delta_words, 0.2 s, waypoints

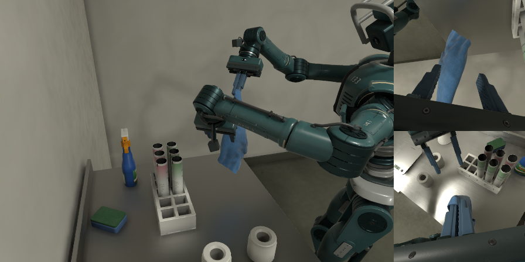R 133 304 874, -32 76 -57, -87 0 49, 2. L 75 395 733, 22 77 60, -94 0 34, 60. Camera 668, 0 46 89, 100 0 0

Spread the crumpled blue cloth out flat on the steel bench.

R left 1 up 1 away 1 cw 1 close 2 L down 1 near 1 tipaway 0
